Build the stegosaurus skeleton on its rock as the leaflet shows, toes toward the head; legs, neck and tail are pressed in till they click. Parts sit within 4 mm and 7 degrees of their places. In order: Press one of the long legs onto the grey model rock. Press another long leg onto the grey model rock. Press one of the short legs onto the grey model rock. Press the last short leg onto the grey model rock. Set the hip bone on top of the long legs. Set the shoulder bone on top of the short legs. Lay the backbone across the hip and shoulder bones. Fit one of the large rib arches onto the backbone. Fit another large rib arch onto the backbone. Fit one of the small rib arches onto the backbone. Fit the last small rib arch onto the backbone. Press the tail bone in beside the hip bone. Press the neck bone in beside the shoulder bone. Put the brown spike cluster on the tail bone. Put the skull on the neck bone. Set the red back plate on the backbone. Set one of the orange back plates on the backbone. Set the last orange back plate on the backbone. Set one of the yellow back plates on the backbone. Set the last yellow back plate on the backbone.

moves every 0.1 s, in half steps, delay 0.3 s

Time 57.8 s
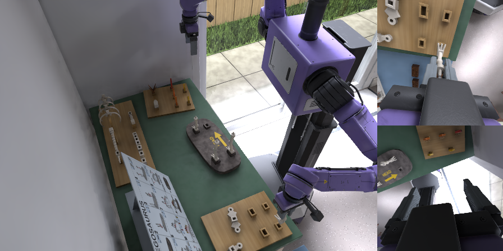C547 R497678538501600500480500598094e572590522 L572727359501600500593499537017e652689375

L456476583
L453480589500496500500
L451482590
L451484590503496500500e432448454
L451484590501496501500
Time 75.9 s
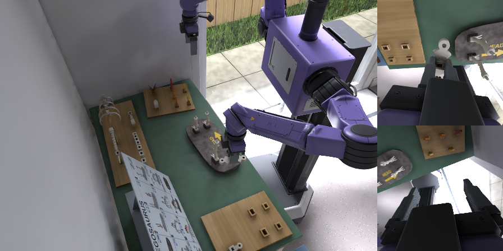C547 R497678538501600500480500598094e572590522 L531710408500600501481499598021e597634360

L494484554500470500500
L491492562500480500500
L490496569e450470535
L490500572
L491502573
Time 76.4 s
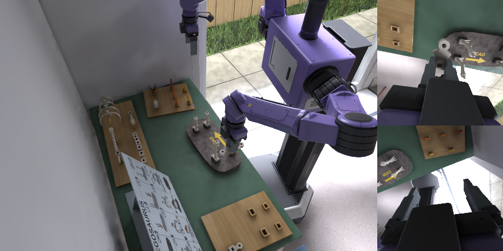C547 R497678538501600500480500598094e572590522 L531706417500600501457499590021e592628363

L491502571
L491506565
L491512554e457494531
L494518540
L496524524
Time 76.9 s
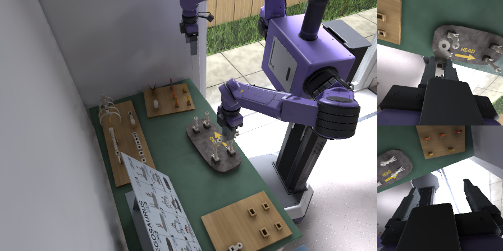C547 R497678538501600500480500598094e572590522 L528706432500600501453499588021e579621373

L497524511
L500520503
L500516500
hold
hold
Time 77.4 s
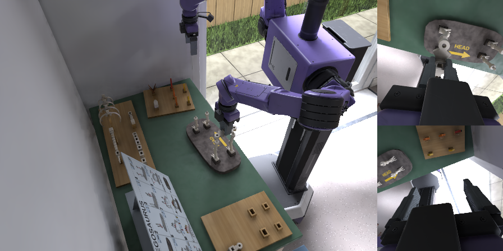C547 R497678538501600500480500598094e572590522 L527710439500600502453499588021e574621376

hold
hold
L500502500
L500504500
L500510500
L500512500
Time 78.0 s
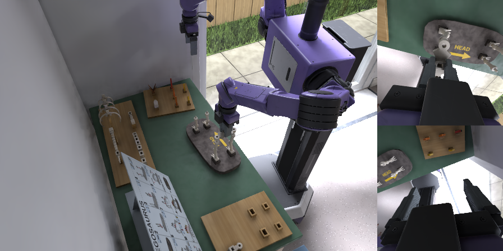C547 R497678538501600500480500598094e572590522 L527712439500600502453498588021e574622376

L500514500
L501514499
L501514499
L500514500
L500512500
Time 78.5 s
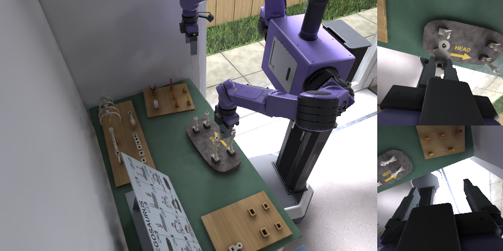C547 R497678539501600500480500598094e572590522 L527714439500600502453498588021e573622376

L500510500
hold
hold
hold
hold
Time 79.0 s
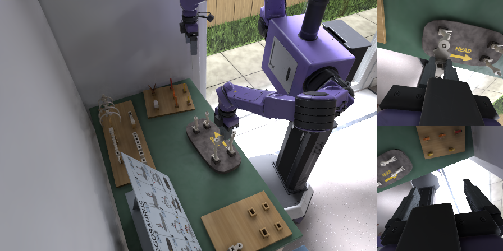C547 R497678539501600500480500598094e572590522 L527716439500600502453498588021e572623377

L500500500500500500509
hold
L500500500500500500519
hold
hold
hold
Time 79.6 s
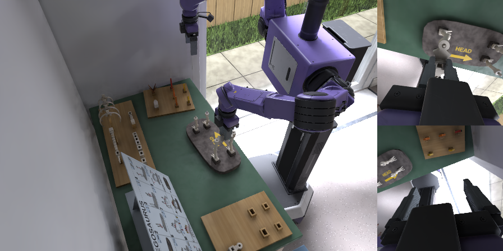C547 R497678539501600500480500598094e572590522 L527716439500600502453498588036e572623377

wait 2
L500494500
L500488500
L500476500e509496494
L501466499
L500462489
L500464472
L500474452
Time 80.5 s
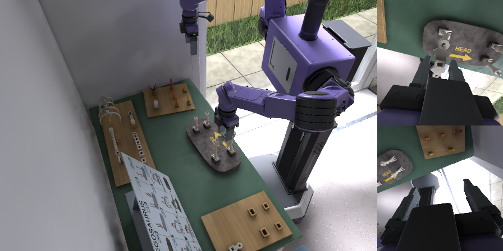C547 R497678539501600500480500598094e572590522 L527714439500600502453498588041e573623376

L502486431e551518458
L502498414
L501508401
L499516397e561542451
L499522397
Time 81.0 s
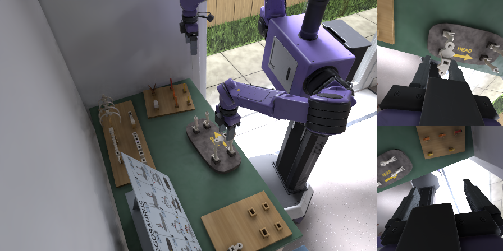C547 R497678539501600500480500598094e572590522 L527709431500600502453498588041e581624370

L498528398
L499534400
L501540401e548550469
L499542402
L499542402
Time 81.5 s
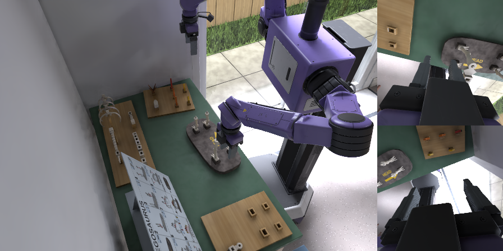C547 R497678538501600500480500598094e572590522 L527712412500600502453498588041e591631362

L499542402
L499540402
L501540401
L501538401e527536490
L499540402
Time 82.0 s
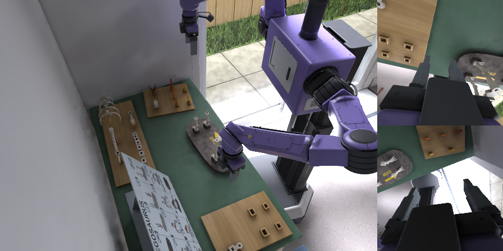C547 R497678538501600500480500598094e572590522 L527721390500600502453498588041e601641356

L499540402
L499540402
L499540402
L501538401
L501538401
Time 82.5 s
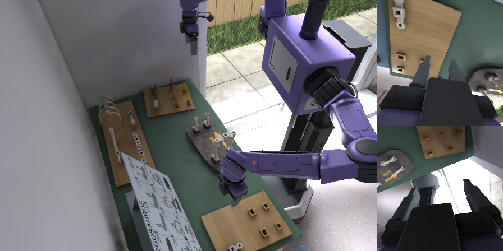C547 R497678538501600500480500598094e572590522 L527729371500600502453498588041e605647355

L499538402
L499540408
L498542418
L499544436e477514503
L499546453
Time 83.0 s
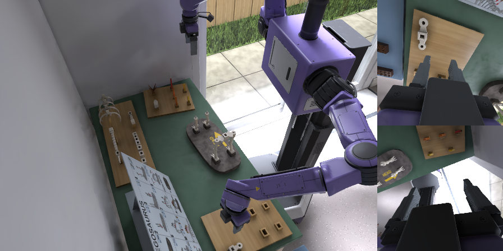C547 R497678538501600500480500598094e572590522 L527736353500600502453498588041e604648355

L499546473
L499544487
L500542497
L500536500
L500530500
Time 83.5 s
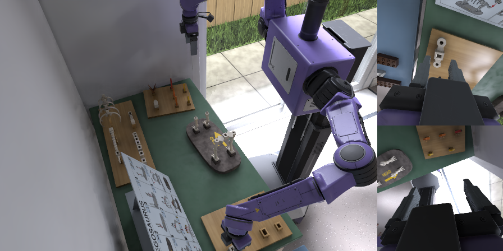C547 R497678538501600500480500598094e572590522 L526746340500600502453498588041e598651356

L500526500
L500518500
L501514501
hold
hold
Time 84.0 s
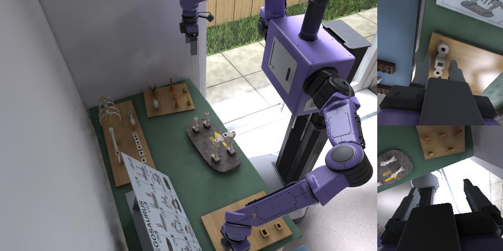C547 R497678538501600500480500598094e572590522 L526752339500600502453498588041e595652356

hold
hold
L499500501500500500460
hold
hold
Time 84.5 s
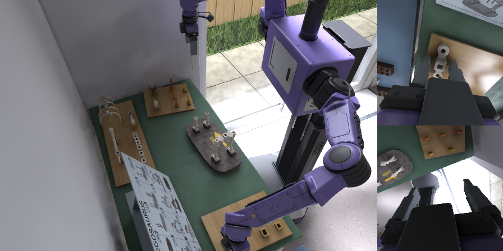C547 R497678538501600500480500598094e572590522 L526754340500600502453498588041e595653356

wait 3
L500494500
L500488500
L500478500
L500468503
L500460514
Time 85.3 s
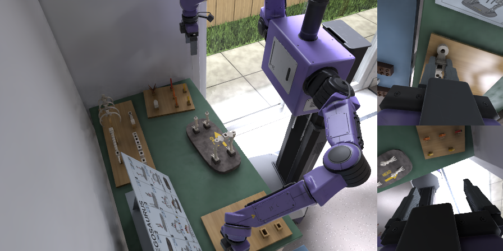C547 R497678538501600500480500598094e572590522 L526754340500600502453498588022e595652356

L498454527
L495450547
L494450562e524490496
L491450579
L489450589500502500500
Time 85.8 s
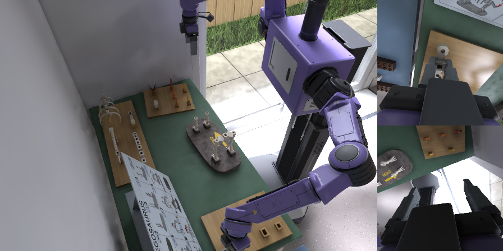C547 R497678538501600500480500598094e572590522 L526747342500600502453498588022e599650356

L487450592
L488452593
L488452593
L489452592
L489452592
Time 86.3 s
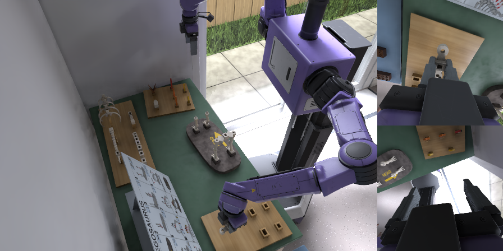C547 R497678538501600500480500598094e572590522 L524737358499600501453499588022e601647356

L491452593e480476508
L491452593
L489450595501502499500
L489450595
L488450593
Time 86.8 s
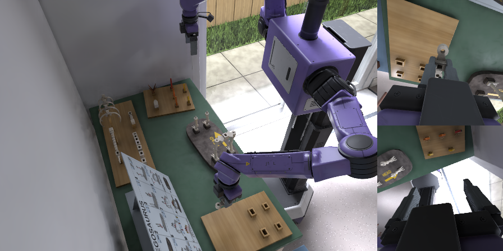C547 R497678538501600500480500598094e572590522 L522727377499600501453499588022e598642357

L489452592e464462521
L491452593
L491452593
L489452595
L489456595e457460536
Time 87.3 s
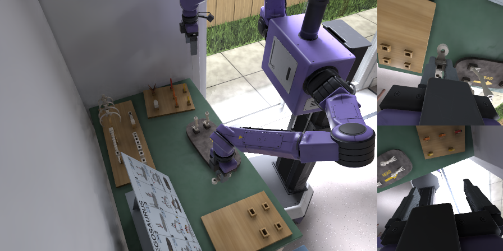C547 R497678538501600500480500598094e572590522 L520718394500600501454499589022e592635360

L487460597
L487470597
L485478599e445468549
L484488600
L484494603
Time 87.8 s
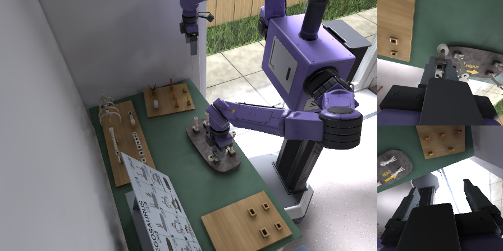C547 R497678539501600500480500598094e572590522 L518709413500600501454499589022e584626367

L482498605e437482562
L481500606
L481500606
L481502603e444492569
L482506599
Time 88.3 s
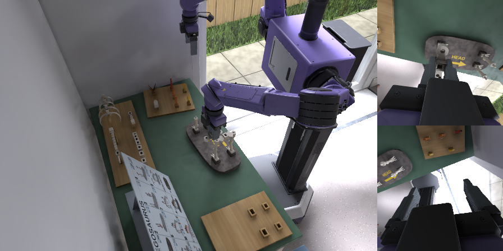C547 R497678538501600500480500598094e572590522 L514706433500600501454499589022e572620379

L482512593
L482518588e454510565
L482522582
L484526581
L484528578
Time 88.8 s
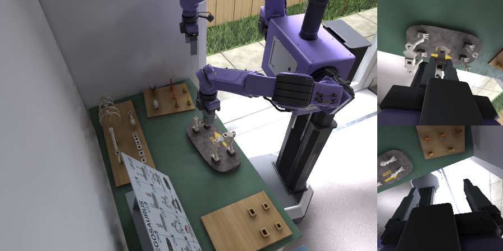C547 R497678539501600500480500598094e572590522 L511707453501600501454499589022e560618393

L485528576e464522563
L487528575
L488530568
L490530558
L491532542
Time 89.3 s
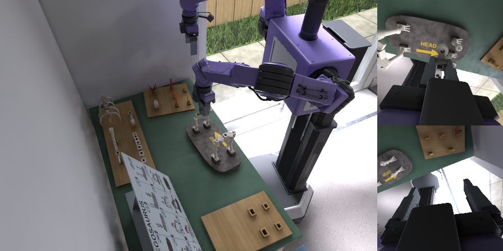C547 R497678539501600500480500598094e572590522 L507713471501600501454499589022e551623409

L493532527
L496532513e487522510
L499530504
L500524500
L500516500
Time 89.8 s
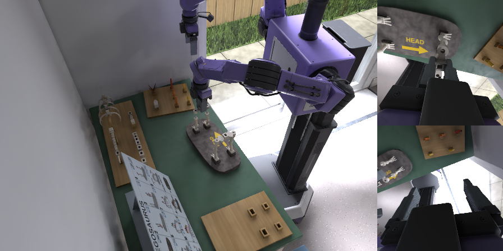C547 R497678539501600500480500598094e572590522 L505719481500600502454499589022e547627417

L500508500
hold
hold
hold
L501502499
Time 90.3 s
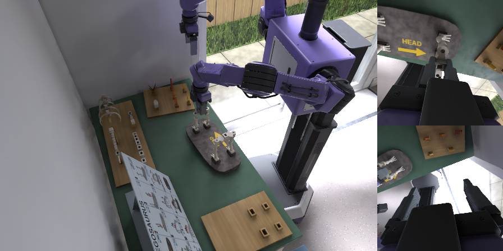C547 R497678539501600500480500598094e572590522 L505723481500600502454498589022e546629418

L501506501
L501510501
L501512501
L500514500
L501514499
L501514499
L501514499
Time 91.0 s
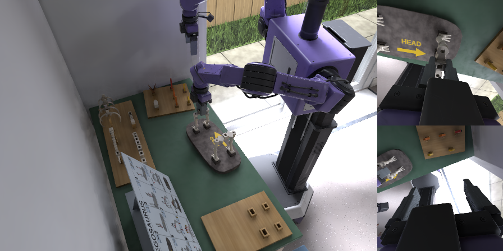C547 R497678539501600500480500598094e572590522 L505724481500600502454498589022e545629418

L500512500
L500510500
hold
hold
hold
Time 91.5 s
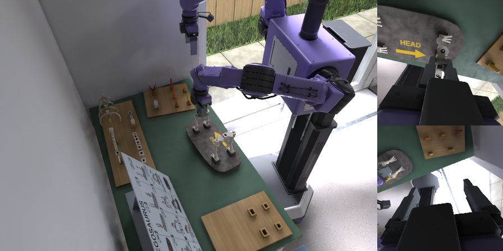C547 R497678539501600500480500598094e572590522 L505727481500600502454499589022e545631418

L500500500500500500508
hold
L500500500500500500519
hold
hold
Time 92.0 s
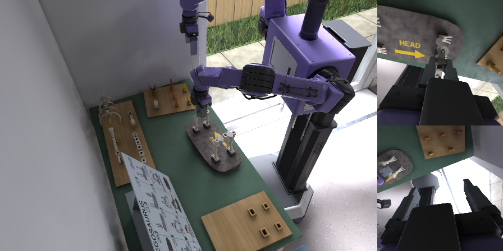C547 R497678539501600500480500598094e572590522 L505728481500600502454498589022e545631419

hold
L500494500
L500486500
L500470500
L500456500e509482489
L501442493
L503436483
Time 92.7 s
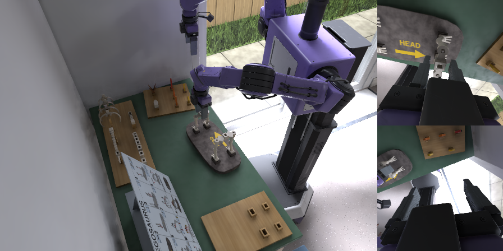C547 R497678539501600500480500598094e572590522 L505727481500600502454498589041e545630418

L504436465
L506440446
L508444428e536470434
L509448415
L511450408
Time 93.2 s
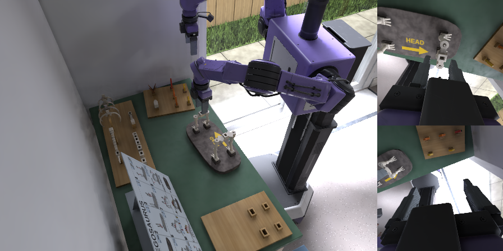C547 R497678539501600500480500598094e572590522 L506715478500600502454498589041e549623413

L509452404e547480423
L509452404
L511452405
L511452405499502499500e554490430
L513452405499504499500
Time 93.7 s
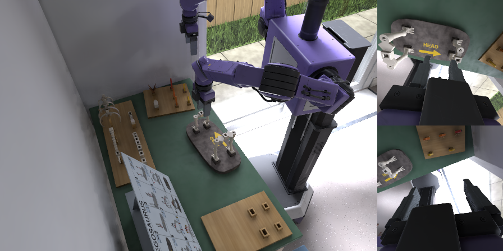C547 R497678538501600500480500598094e572590522 L507706463499600502454498589041e556619401

L515452404499506499500
L516452403500508500500
L519452403500510500500e564504437
L519452403499512499500
L520452404499514499500
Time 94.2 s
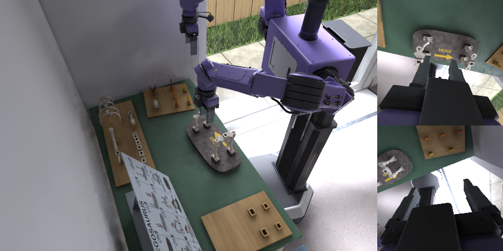C547 R497678539501600500480500598094e572590522 L509696444500600502456498590041e567617386

L520452404499514499500e563514450
L522452403499514499500
L522452403499514499500
L522452403499514499500
L520454404499514499500e555522465
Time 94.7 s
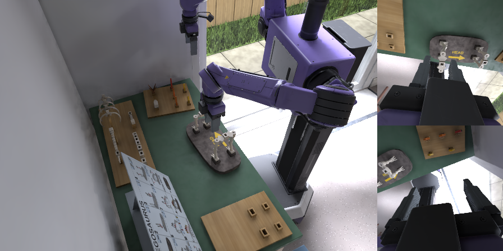C547 R497678538501600500480500598094e572590522 L513686425500600503463497593041e581618374

L520454404499514499500
L520454407499512499500
L519456414499512499500
L518460424499510499500
L513470439499508499500
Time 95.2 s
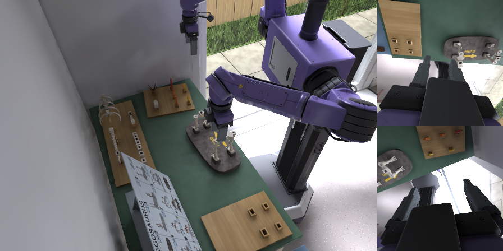C547 R497678539501600500480500598094e572590522 L518676404500600503473497596041e595623365

L509478458499506499500
L504488476
hold
hold
hold
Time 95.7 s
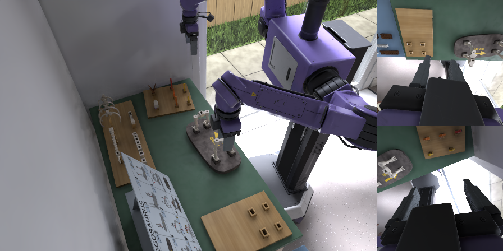C547 R497678538501600500480500598094e572590522 L521669391500600502479498598041e600624363

hold
R501502499500498500500
R503510492501492496500
R507524479506482489500e482502507 L500500500
R512542460509466480500e466502514
R516558439510450473500e452504522 Le499508496
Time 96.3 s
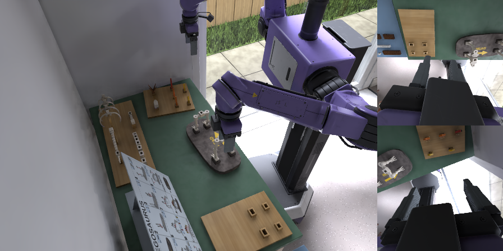C547 R497679538501600500479500598094e572590522 L521668390501600502480498598041e600624363

R520568421512434469500e439510526
R523574404510420468500e428516532
R523570387507410470500e419522538
R522560371500404475500e415528542
R517544357494402483500e413532546
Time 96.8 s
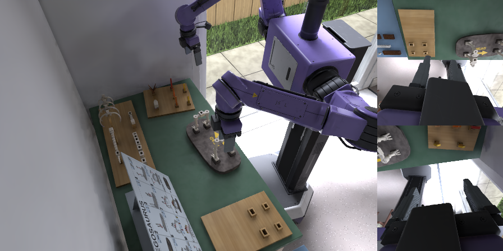C547 R501690527517598511446500584094e562591526 L521668390501600502480498598041e600625362

R510526350486406491500e416538549
R501506347479412501500e420540550
R491486351472424508500e429542550
R484468364469436514500e436542549
R477456382469448517500e447540546 L500500500
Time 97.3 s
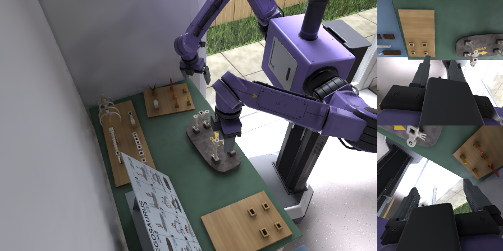C547 R504698499518596521406510533094e546598534 L521668390501600502480498598041e600625362

R477452405472460517500e457534539
R478456429474472514500e469526531
R483468455482484510500
R490482476489492506500
R496492490
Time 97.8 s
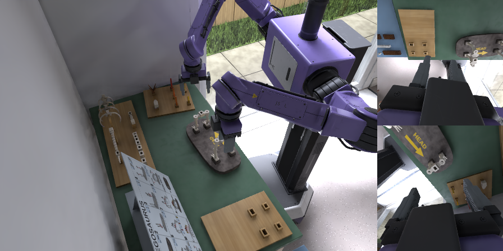C547 R500692478504600507400504497094e536604541 L521668390501600502480498598041e600625362

hold
hold
hold
B500500497
B501500487
B502500470
